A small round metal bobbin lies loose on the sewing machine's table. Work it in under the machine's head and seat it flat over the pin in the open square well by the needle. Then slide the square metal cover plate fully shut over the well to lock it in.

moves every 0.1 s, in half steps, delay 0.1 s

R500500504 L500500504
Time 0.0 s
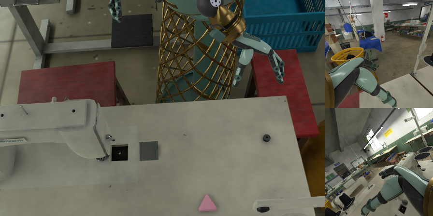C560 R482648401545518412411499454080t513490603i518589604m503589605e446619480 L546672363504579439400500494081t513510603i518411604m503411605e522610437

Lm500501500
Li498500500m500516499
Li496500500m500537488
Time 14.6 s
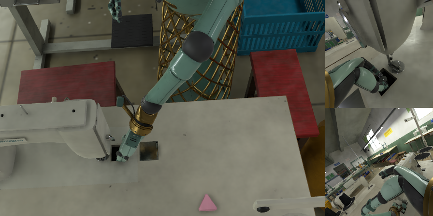C560 R482648401545518412411499454080t513490603i518589604m503589605e446619480 L458748355460591509524500597010t513477605i513448605m506463555e515667387

Lt500503500i500497500
Li500497500
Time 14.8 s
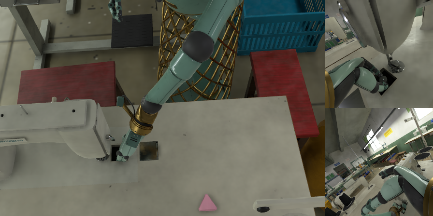C560 R482648401545518412411499454080t513490603i518589604m503589605e446619480 L458748356460591509524501597012t513479605i513447605m506463555e515667387

Lt500502500
Li500496500
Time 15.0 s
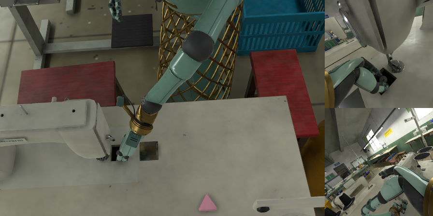C560 R482648401545518412411499454080t513490603i518589604m503589605e446619480 L458748356460591509524501597012t514480605i513447605m506463555e515667387

Li500495500
Lt500502500
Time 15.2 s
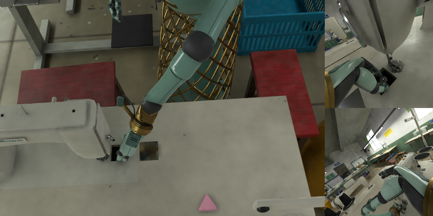C560 R482648401545518412411499454080t513490603i518589604m503589605e446619480 L458748356460591509524501597013t514480605i514447605m506463555e515667387

Li499494501
L502500502i499494501
L502490502
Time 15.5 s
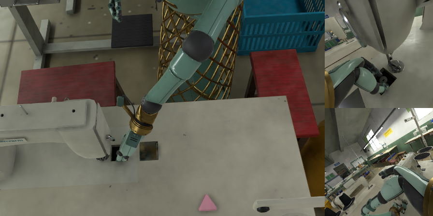C560 R482648401545518412411499454080t513490603i518589604m503589605e446619480 L458748356460591509524501597013t513480605i514446604m506463555e515667387

L506476501t499495499i499498501m500501507
L527462495t499493500i499501501
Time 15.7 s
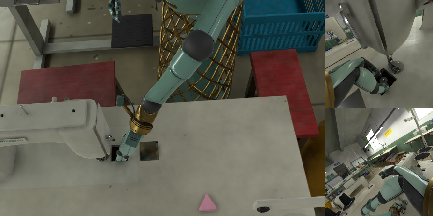C560 R481648401545518412411499454080t513490603i518589604m503589605e446619480 L458746355460591509524501597016t513481605i513443605m506463555e515666387

L553456495500498500500
L580468504500486498500t500495500i500505500e566468478
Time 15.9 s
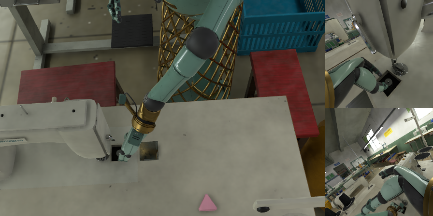C560 R481648401545518412411499454080t513490603i518589604m503589605e446619480 L461742354460591509524501597010t513476605i513444606m506464561e517662386

L597486512500474498500t500496500i501506500e568478483
L595496515502472500500t500493498i501508498e561488488
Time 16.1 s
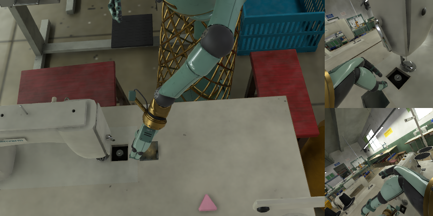C560 R482648401545518412411499454080t513490603i518589604m503589605e446619480 L474739355459591505514500599005t513473605i513447606m506464562e529657382

L583500516502474500500t502480493i503519493m500500498e549494493
L563512510500482498500t500496499i500505499m499500500e535506495
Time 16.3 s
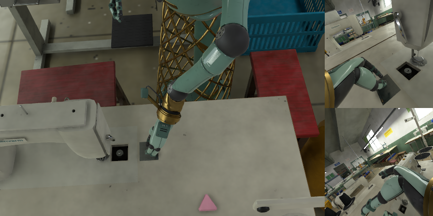C560 R482648401545518412411499454080t513490603i518589604m503589605e446619480 L481739356458591503507500600000t513469604i514452604m506464562e533656382

L546522505500488498500t501492497i501508497m500500498e522516496
L530524503500494498500t500506502i499495502m500500501e512518497
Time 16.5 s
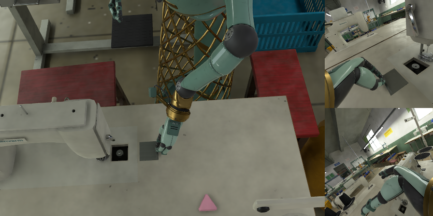C560 R482648401545518412411499454080t513490603i518589604m503589605e446619481 L487740356459591500501500600000t513465603i514455604m505464561e537656381

L518520502e504516498
L508510501m500500502e504514498
